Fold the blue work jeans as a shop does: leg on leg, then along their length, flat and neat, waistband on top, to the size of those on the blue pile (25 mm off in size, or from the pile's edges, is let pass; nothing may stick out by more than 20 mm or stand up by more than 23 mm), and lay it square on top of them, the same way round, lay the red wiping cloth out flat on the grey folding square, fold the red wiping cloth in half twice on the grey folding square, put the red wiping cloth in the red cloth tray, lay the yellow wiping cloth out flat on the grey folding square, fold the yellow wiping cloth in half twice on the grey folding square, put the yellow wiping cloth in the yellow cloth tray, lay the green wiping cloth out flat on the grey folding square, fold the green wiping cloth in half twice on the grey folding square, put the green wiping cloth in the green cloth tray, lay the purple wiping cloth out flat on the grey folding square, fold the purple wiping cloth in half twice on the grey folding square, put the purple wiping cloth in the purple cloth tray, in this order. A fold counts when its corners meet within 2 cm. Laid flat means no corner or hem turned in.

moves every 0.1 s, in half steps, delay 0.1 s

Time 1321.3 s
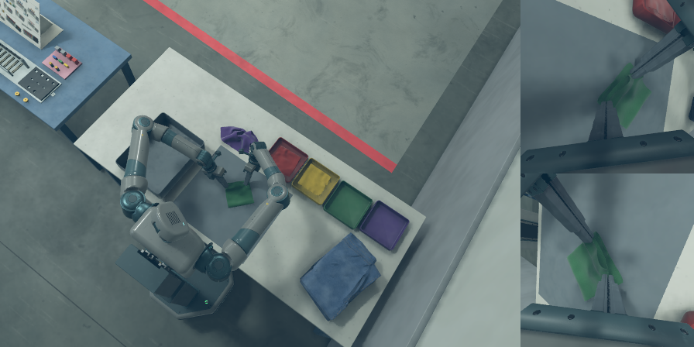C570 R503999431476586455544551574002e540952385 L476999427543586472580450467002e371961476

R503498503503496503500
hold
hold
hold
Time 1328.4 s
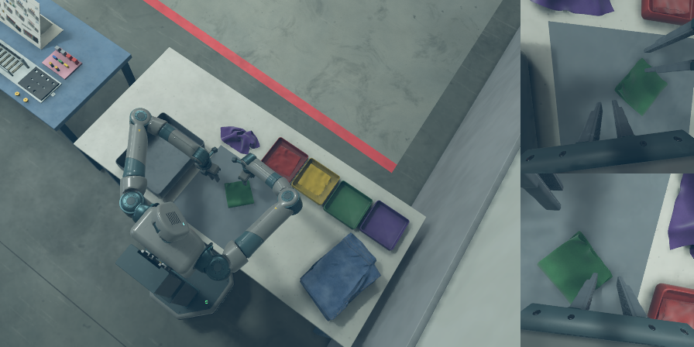C570 R505999436498600497556504583046e552936375 L461999433523597488585474454024e371945478

R500520497
R500520497
R499518499
R499516499
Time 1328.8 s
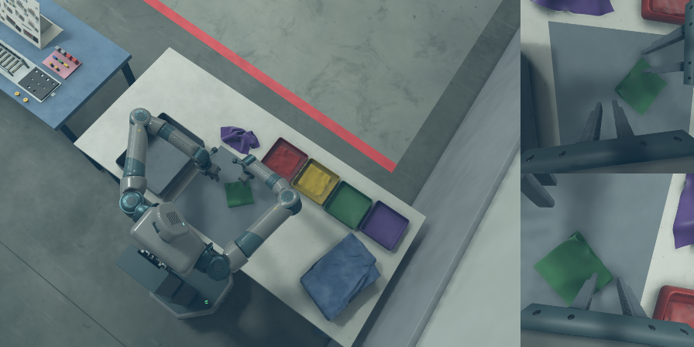C570 R505999435497600496557505582046e552939375 L461999433523597488585474454024e371945478

R499514499
R500510497
R500506497
hold
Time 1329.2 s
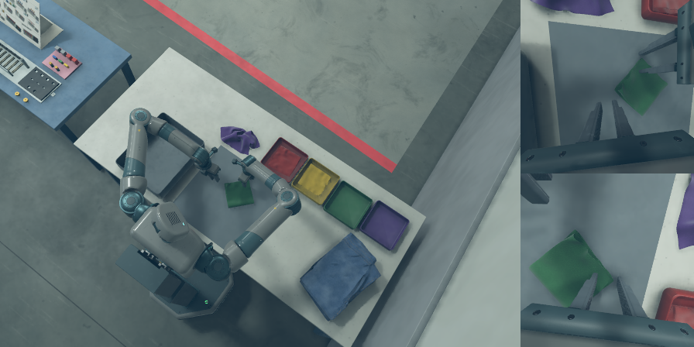C570 R505999435497600496557505582046e551941376 L461999433523597488585474454024e371945478

hold
R498504496500500500496
R498504496500500500492e496500504
R498504493
R498504493500500500496
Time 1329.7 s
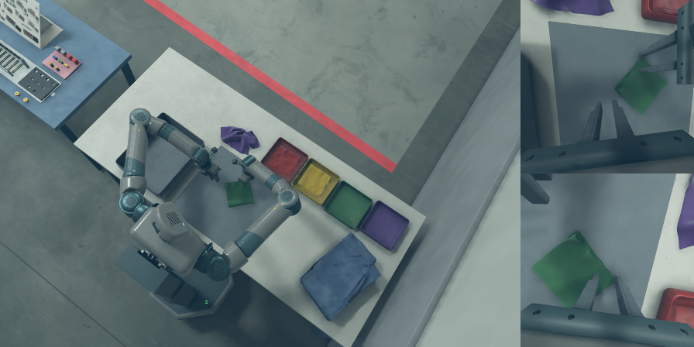C570 R505999435497600496557505582038e551941376 L461999433523597488585474454024e371945478

R497504492
R495504490500500500497
R497504489
R495504490500500500497
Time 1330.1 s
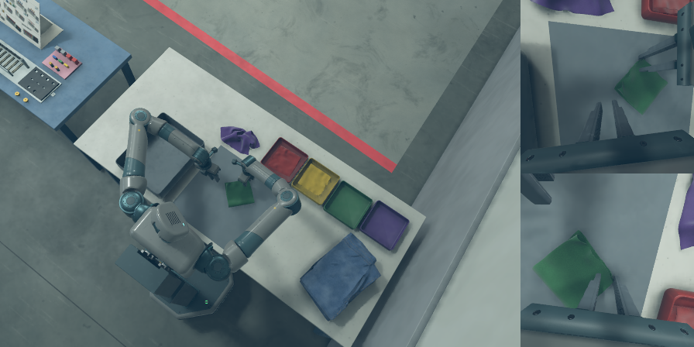C570 R505999435497600496557505582031e551940376 L461999433523597488585474454024e371945478

R495504490
R495504490500502500496
hold
R498504493
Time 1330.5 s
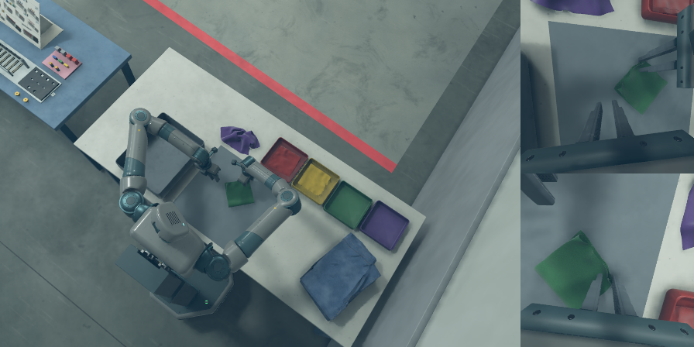C570 R504999434497600496557505582024e551940376 L461999433523597488585474454024e371945478

R498504493500500500500
hold
R500504494
hold
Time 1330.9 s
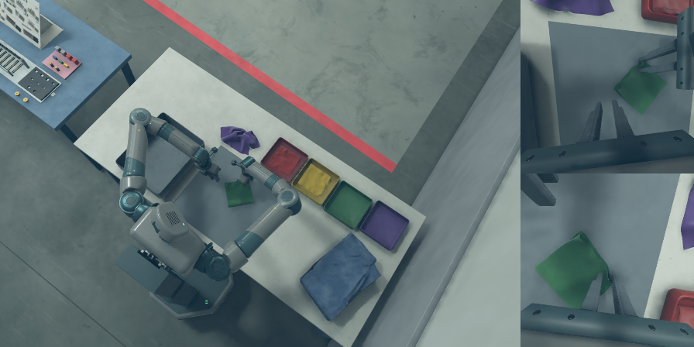C570 R503999433497600496557505582024e551940375 L461999433523597488585474454024e371945478

hold
R500504494500500500497
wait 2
R500504494
R500504494500500500497
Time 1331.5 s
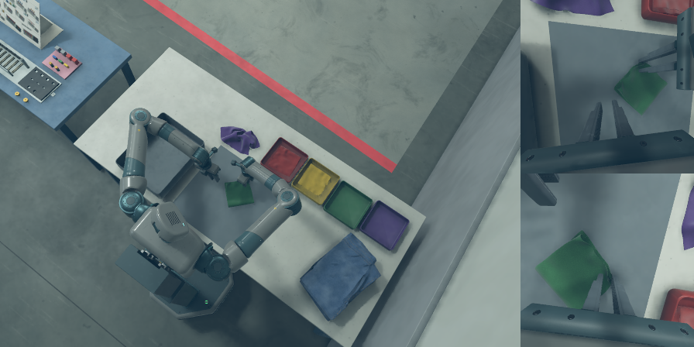C570 R503999433497600496557505582021e552940375 L461999433523597488585474454024e371945478

R498504493
R498504493500500500497
R497504492
R498504490500500500497
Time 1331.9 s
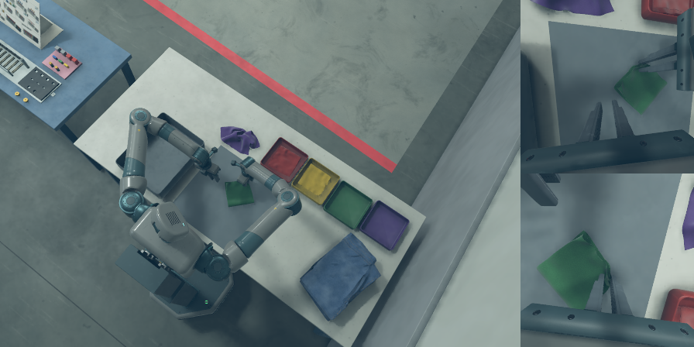C570 R503999433496600496557505582015e552940375 L461999433523597488585474454024e371945477

R497504489
R498504490500500500497
R497504492
R498504493499500499497
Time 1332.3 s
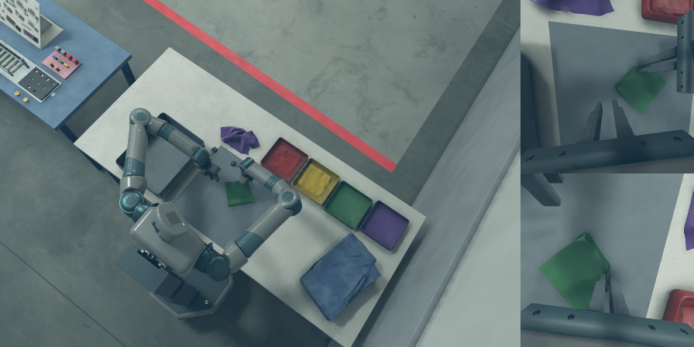C570 R503999432496600496557505582009e552940375 L461999433523597488585474454024e371945478

R498504493
R497504494500500500504
R498504496500500500500
hold
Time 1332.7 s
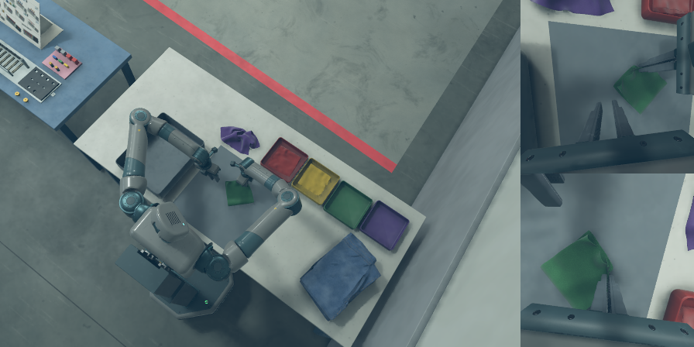C570 R502999432497600496557505582006e552940375 L461999433523597488585474454024e371945478

R500504494
hold
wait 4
R501504496500500500497
hold
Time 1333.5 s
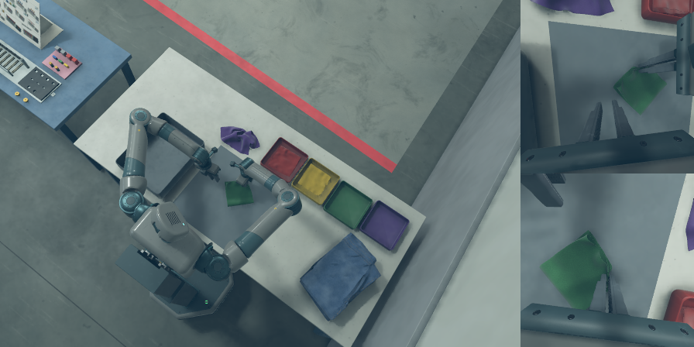C570 R502999432497600496557505582006e552940375 L461999433523597488585474454024e371945478

R501504496500500500505
hold
R500504494500500500497
hold
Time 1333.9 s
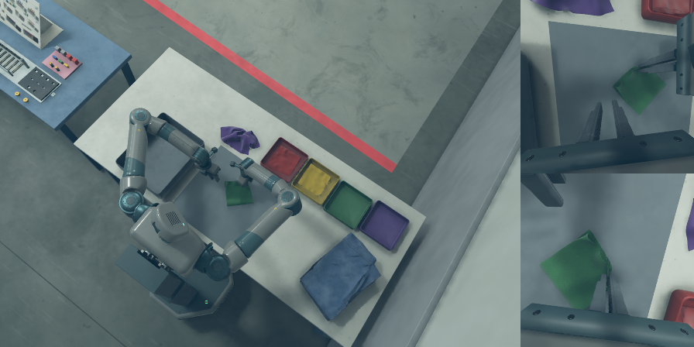C570 R502999431497600496557505582006e552940375 L461999433523597488585474454024e371945478

R500504494
R498504493
R498502493
R498502493
R498502493
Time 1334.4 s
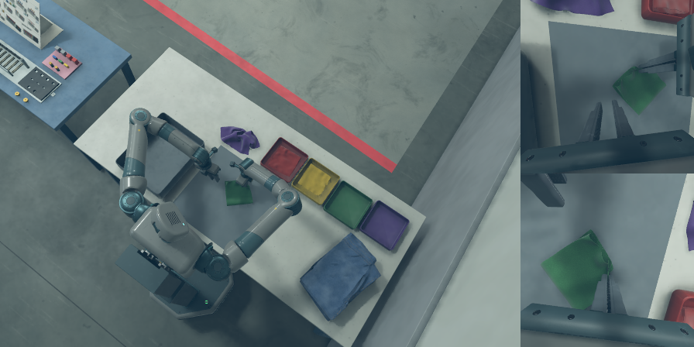C570 R502999431497600496557505582003e552940375 L461999433523597488585474454024e371945478

hold
hold
hold
R501502496500500500514
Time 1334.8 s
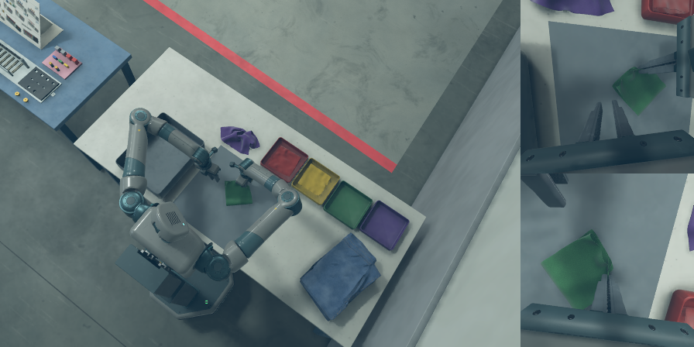C570 R502999431497600496557505582003e552940375 L461999433523597488585474454024e371945478

R501502499501500499507
R503500500
R506500503503500497504
R506500505503500497500
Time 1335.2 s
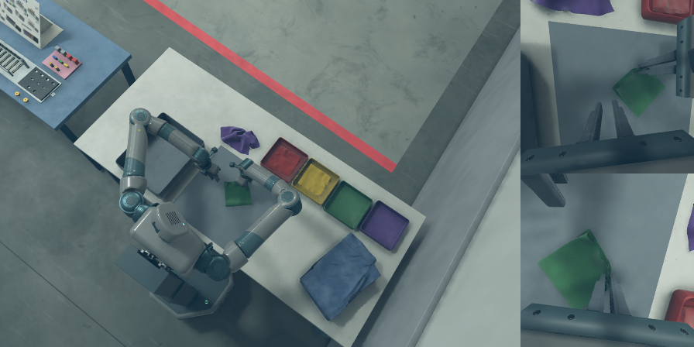C570 R502999431497600496557505582011e552940375 L461999433523597488585474454024e371945478

R506500505506500497505
R506500505
R506500505504500498506
R507500504503500497500
